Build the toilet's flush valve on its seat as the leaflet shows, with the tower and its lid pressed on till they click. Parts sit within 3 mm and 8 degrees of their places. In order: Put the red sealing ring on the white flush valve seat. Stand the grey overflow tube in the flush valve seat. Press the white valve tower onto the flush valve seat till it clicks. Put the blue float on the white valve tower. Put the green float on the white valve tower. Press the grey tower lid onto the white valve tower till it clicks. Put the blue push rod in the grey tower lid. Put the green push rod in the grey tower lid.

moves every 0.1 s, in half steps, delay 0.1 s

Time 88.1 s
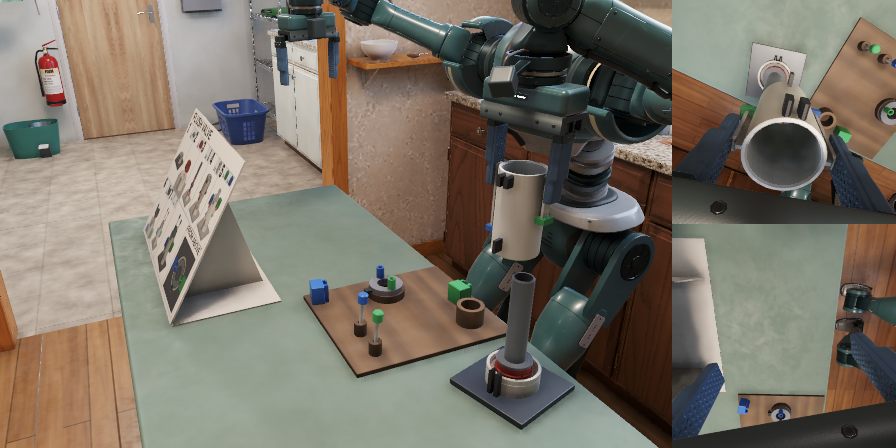C525 R484559562500600500580500559110e514526627 L557568416497600500438498578074e625546421

L505580493
L500590500
L500590500
L502590501
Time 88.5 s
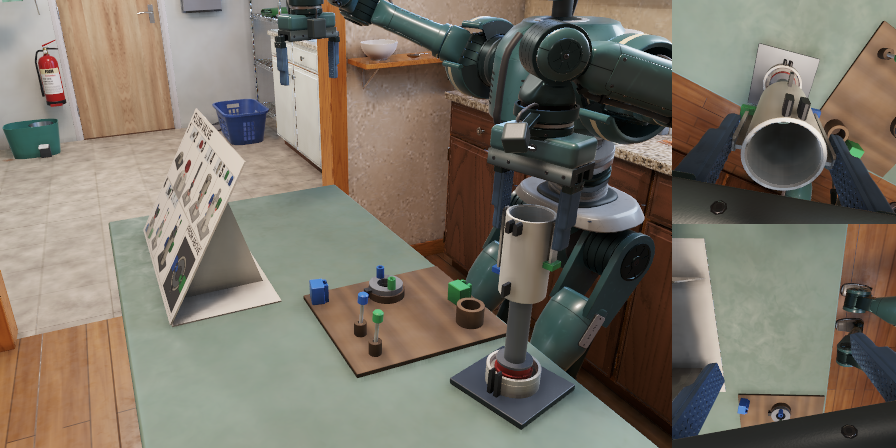C525 R484559562500600500581500559110e514526627 L558583414497600500436498577074e631551421

L502586501
L499570502
L499550502
L500526500
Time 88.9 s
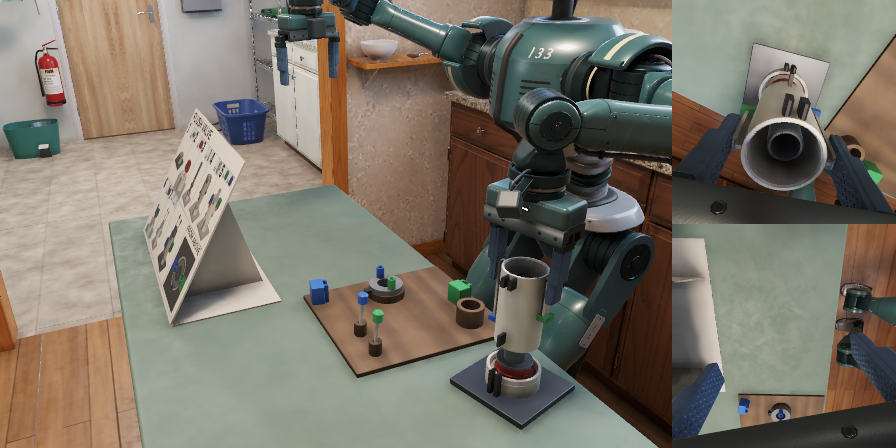C525 R484559562500600500581500559110e514526627 L558601414497600500436498577074e634555421

hold
hold
hold
L499508502500504500500
L499516502499506497500
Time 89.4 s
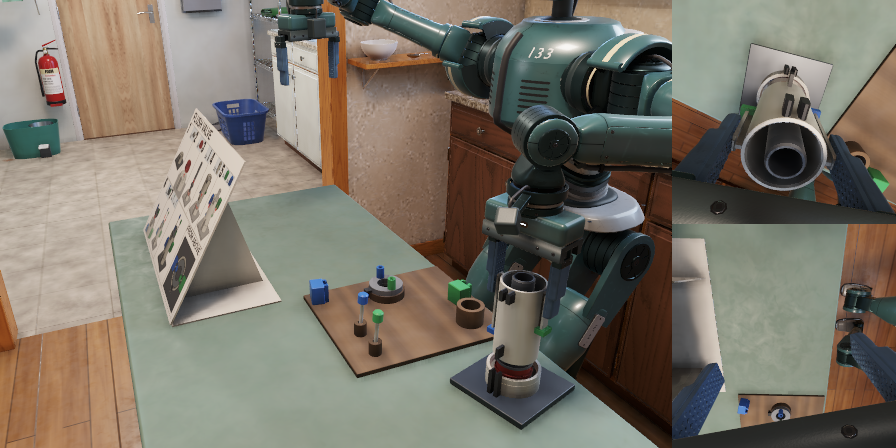C525 R484559562500600500580500559110e514526627 L558604414497600500436498577074e634555421

L501522503
L500522500500502500500
L500522500
L500520500
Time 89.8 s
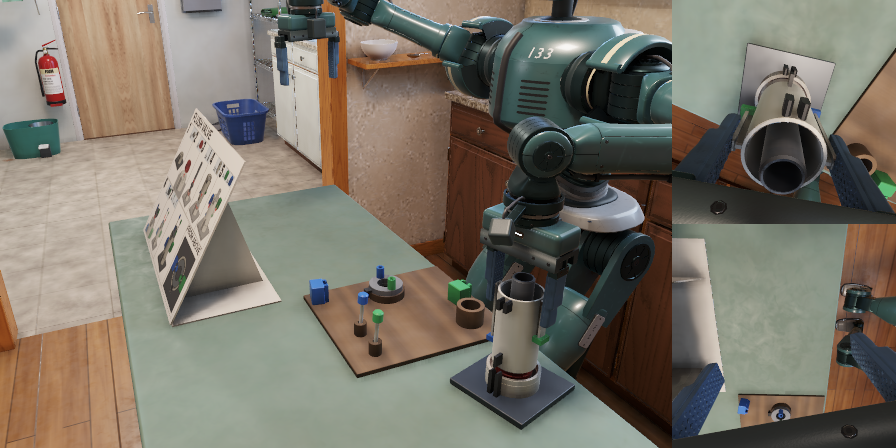C525 R484559562500600500580500559110e514526627 L558608414498600500438499579074e633556421

L500520500
L500520500
L500516500
L500514500
